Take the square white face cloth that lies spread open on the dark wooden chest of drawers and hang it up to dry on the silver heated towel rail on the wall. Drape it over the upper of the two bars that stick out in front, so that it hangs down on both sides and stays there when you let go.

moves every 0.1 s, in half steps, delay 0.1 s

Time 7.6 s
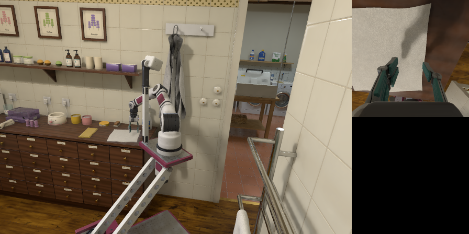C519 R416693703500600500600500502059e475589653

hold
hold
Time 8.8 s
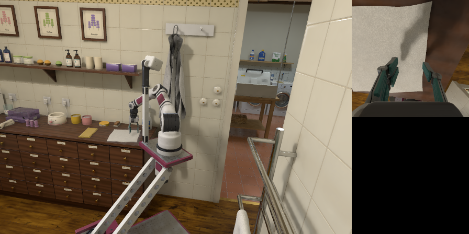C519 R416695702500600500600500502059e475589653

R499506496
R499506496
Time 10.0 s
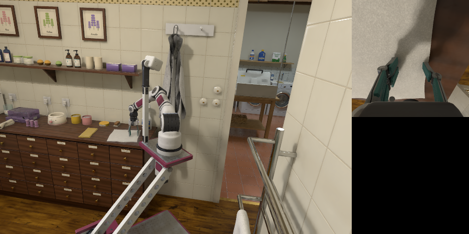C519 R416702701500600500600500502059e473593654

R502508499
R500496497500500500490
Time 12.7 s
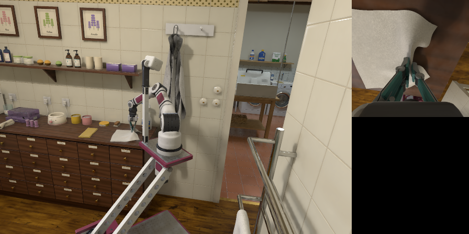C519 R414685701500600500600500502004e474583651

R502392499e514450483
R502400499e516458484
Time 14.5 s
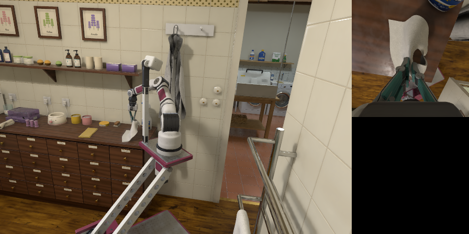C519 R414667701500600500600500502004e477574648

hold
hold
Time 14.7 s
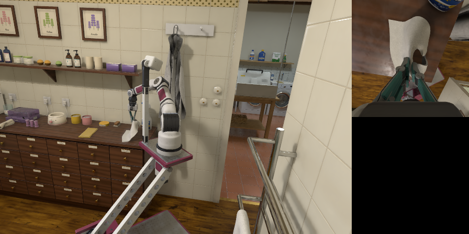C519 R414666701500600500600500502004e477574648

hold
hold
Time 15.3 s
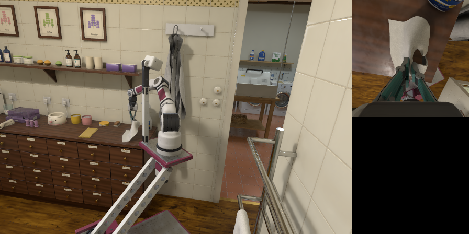C519 R414666701500600500600500502004e477574648

hold
hold
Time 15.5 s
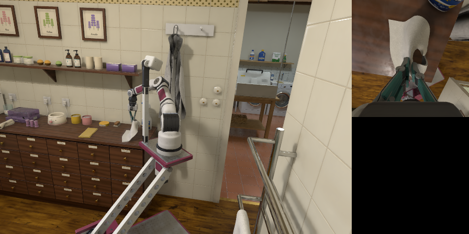C519 R414666701500600500600500502004e477574648

hold
R505492496
R522474489
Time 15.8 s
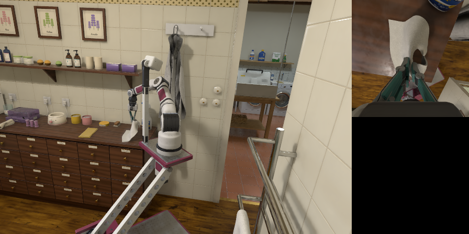C519 R415666701500600500600500502004e477573648

R546450480
R572428471500506500500
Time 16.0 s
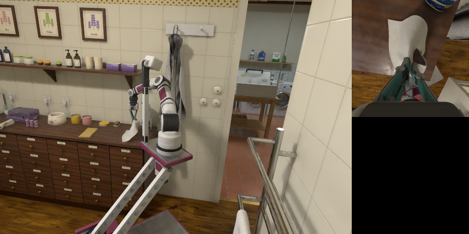C519 R419662699500600500600500502004e482568646

R591414463500510500500
R602412459499514498500
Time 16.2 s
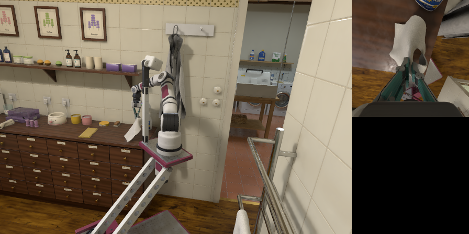C519 R429653695500600501600500498004e490557641

R605416457497520500500
R609420456498522501500e576426429
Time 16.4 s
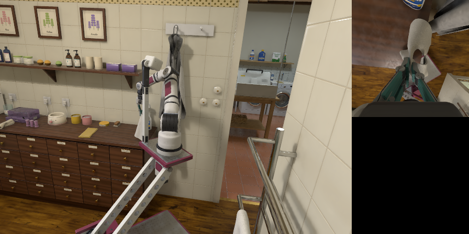C519 R440644691500600501600501491004e498548633

R611426454498522504500e577432420
R615430453498526507500e572434408
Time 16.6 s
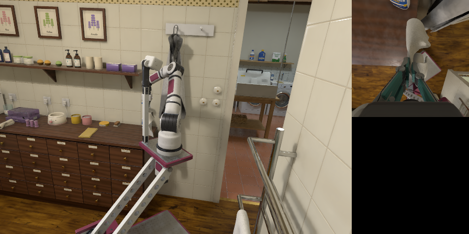C519 R452636686498600501599502483004e507540624

R616432452501528510500
R618436451501528510500
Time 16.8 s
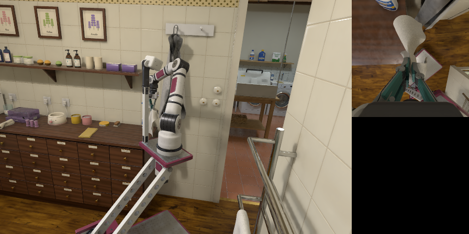C519 R465629681495600502596506473004e513533613

R615438451503528510500
R614436449505530512500
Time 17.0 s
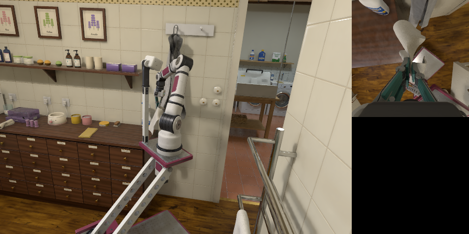C519 R481621675490599506591511461004e517527600

R611438449505530512500
R613438448505530512500e449462389
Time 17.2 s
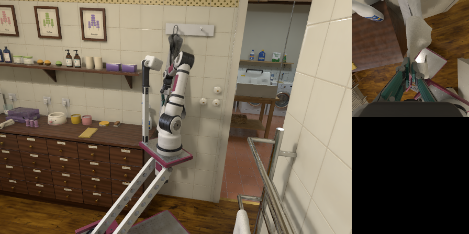C519 R490616671487599508587515454004e515522586

R611436446506532513500e421470402
R609434443509534514500
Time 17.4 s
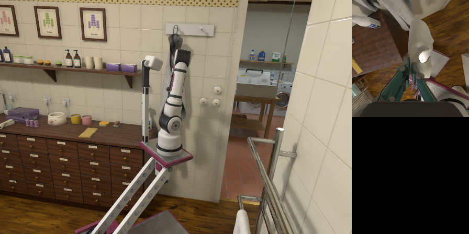C519 R502609665484598512581520445004e506518575

R612436440509536514500
R611434439510536512500
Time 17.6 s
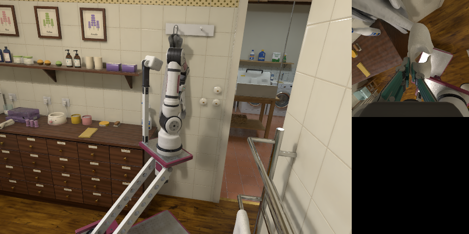C519 R514603658481596518571527435004e496517569

R608434436512536511500
R605432433515536511500
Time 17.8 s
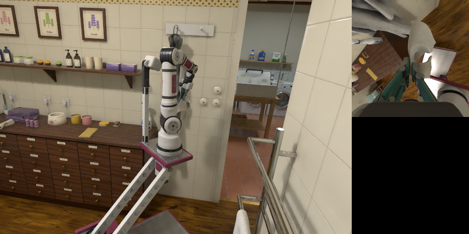C519 R525596651480595525561533428004e489517566

R604432431515536511500
R602434428515538511500
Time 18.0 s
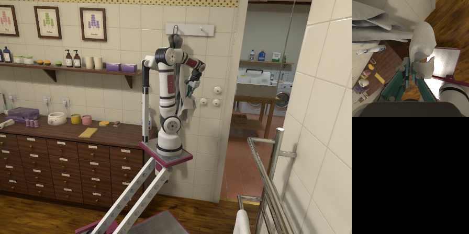C519 R536589644480592534549539422004e486518564

R600432424516540510500
R597432419518540509500
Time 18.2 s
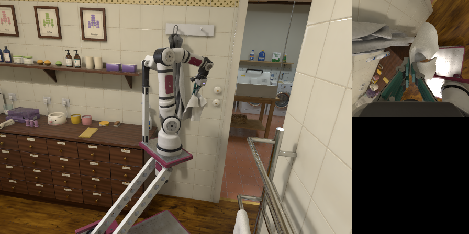C519 R550580634483588544533547418004e484518564

R591432416518538506500
R587432411519540505500
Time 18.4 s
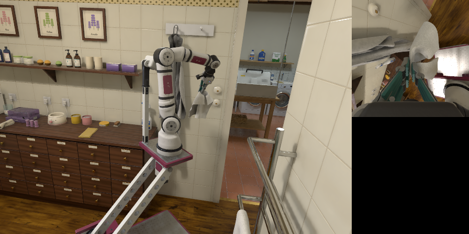C519 R557575627487585550523552418004e484518563

R582434408519540505500
R577432402520540502500
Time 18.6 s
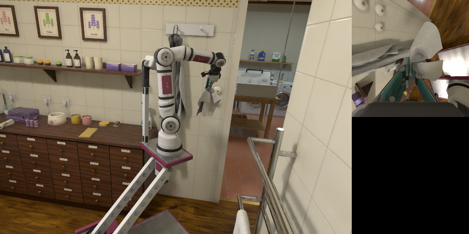C519 R566568617493581558510559420004e484518563

R572434398521540500500
R562436393521540500500e504500505
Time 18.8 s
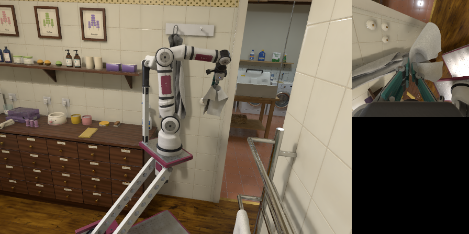C519 R574560606503576565498565424004e485518563

R555438388520540499500
R546440383520540496500
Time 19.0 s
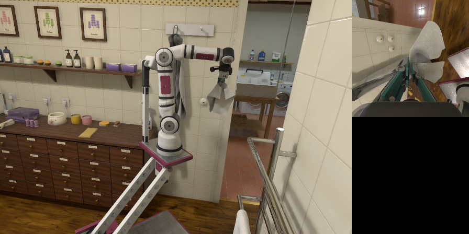C519 R580554593513571569487570430004e486518563

R541446377520540493500
R534452372520540493500
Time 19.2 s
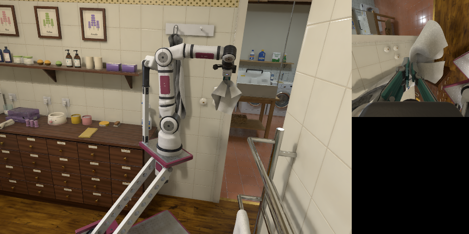C519 R585548580525565571479576438004e486518563

R530456371519540492500
R525460367518540490500
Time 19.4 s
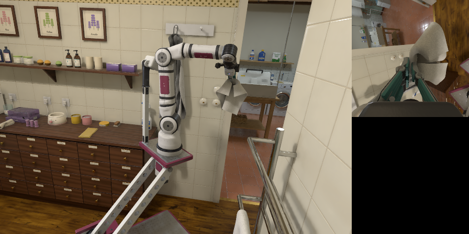C519 R588543566538559571473581448004e488517562

R522464367517540489500
R516468364517540489500
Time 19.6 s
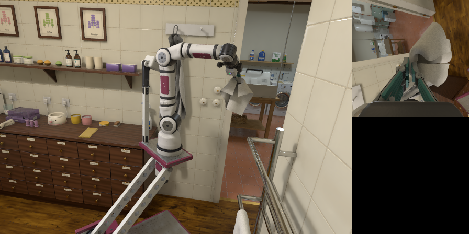C519 R590539551550553568469585457004e489517561

R514472363515540487500
R511474363514538486500
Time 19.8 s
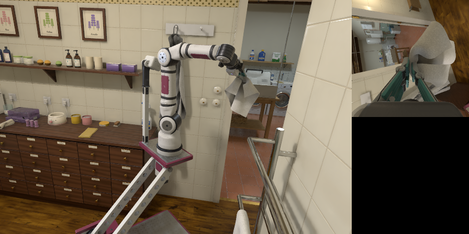C519 R592536536562547563467589467004e492517559

R509476365513538484500
R507480361513538484500
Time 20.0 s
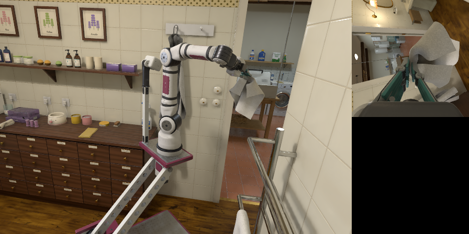C519 R593534521573540556468592475004e496517557

R503482360510536484500
R501484358510536484500
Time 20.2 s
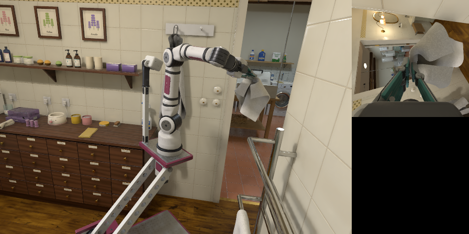C519 R593532505582534547471594483004e501517554

R499486362509536482500
R497488362507534484500e540510454
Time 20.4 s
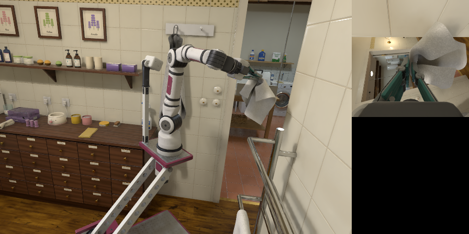C519 R593531490589527536475596490004e506518549

R495488360506534485500
R493490357504532483500
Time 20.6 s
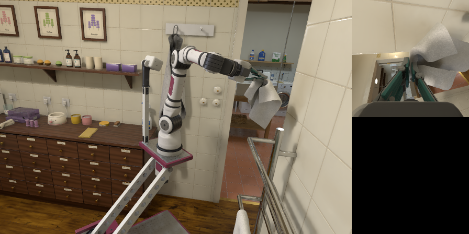C519 R592529475594522526479598494004e511520543

R494492359503532482500
R493492360503530482500
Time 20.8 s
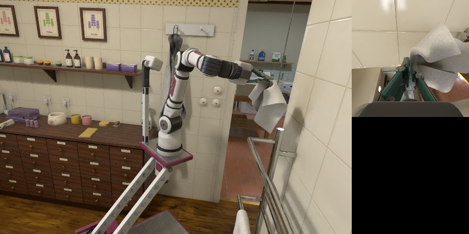C519 R591529459597516515484599497004e515522536

R489492363503530485500
R487496363501528486500
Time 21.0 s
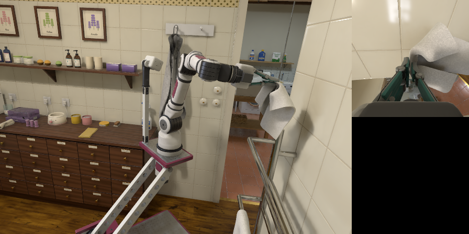C519 R589528440599510502490599500004e519525528

R487496360500526484500
R487498360500524484500
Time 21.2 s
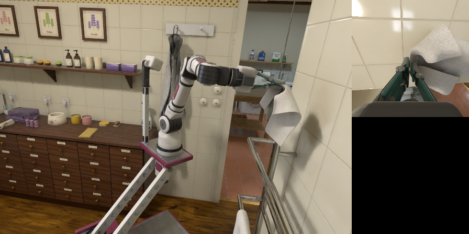C519 R588528425600506494494600500004e522530519

R485498361500524487500
R486498371499522490500
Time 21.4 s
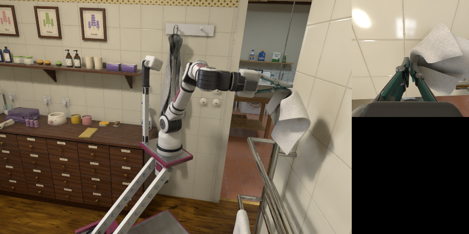C519 R586528410599503486497600500004e523537508

R488496382499520493500
R491496408499514493500
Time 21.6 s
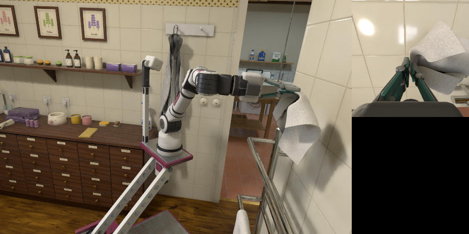C519 R585528400598502481498600500004e522544498

R494496437501510494500
R499496467
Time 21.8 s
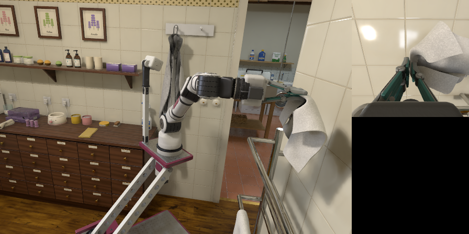C519 R584528393597501477499600500004e521550491

hold
hold
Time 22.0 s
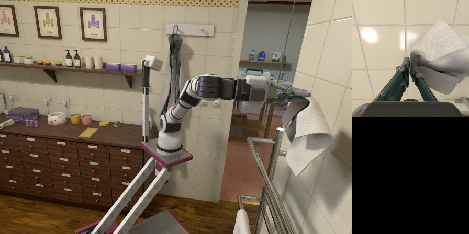C519 R584528391597500476500600501004e520552490

hold
hold
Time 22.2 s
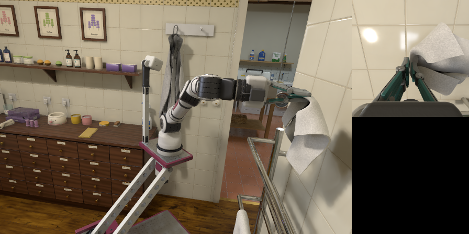C519 R584528391597500476500600501004e521551490

hold
R497496503
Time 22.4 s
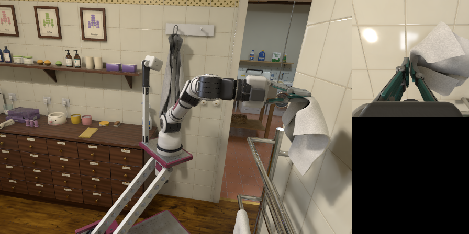C519 R584528391597500476500600501004e521551490

R497498505
hold
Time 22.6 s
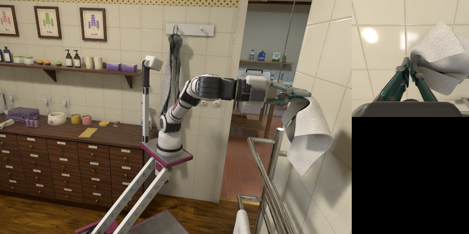C519 R584528391597500476500600500004e521551491

R498496504
hold
